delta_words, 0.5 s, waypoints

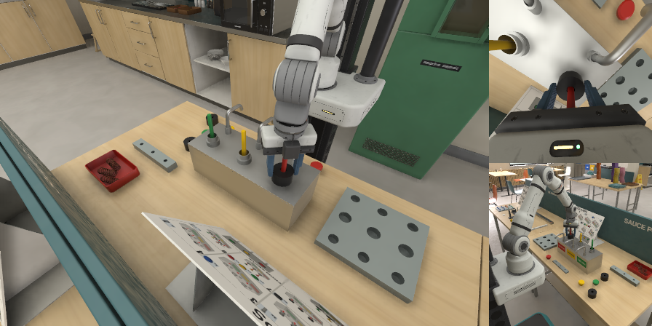R 89 394 377, 0 100 0, 100 0 6, 53. Base. Camera 556, -1 70 72, 100 2 0

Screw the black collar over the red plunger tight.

R up 1 near 1 tipaway 0 open 10
